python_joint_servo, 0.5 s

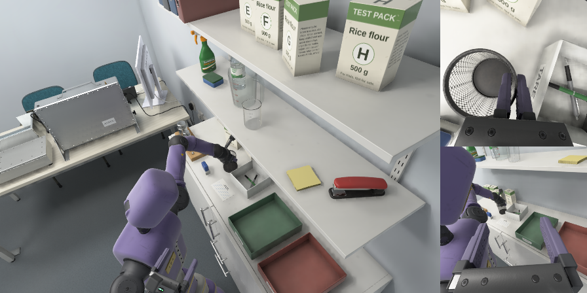R joints 70 52 1 127 -49 66 6, 215 -84 472, 8 99 -7, 100 -9 -4, 68. L joints 48 118 -97 88 -104 15 59, 130 609 88, 28 51 -81, 89 -46 1, 6. Torso joints 388. Camera 471 -294 1105, -30 66 -69, 95 30 -13
right.servo_j([1.215, 0.906, 0.011, 2.219, -0.864, 1.155, 0.101])
right.gripper.move(0.068)
left.servo_j([0.846, 2.059, -1.695, 1.543, -1.816, 0.260, 1.027])
left.gripper.move(0.006)
torso.move(0.388)

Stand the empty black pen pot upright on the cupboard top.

right.servo_j([1.219, 0.905, 0.006, 2.220, -0.867, 1.153, 0.104])
left.servo_j([0.868, 2.053, -1.714, 1.546, -1.893, 0.266, 1.089])
left.gripper.move(0.000)
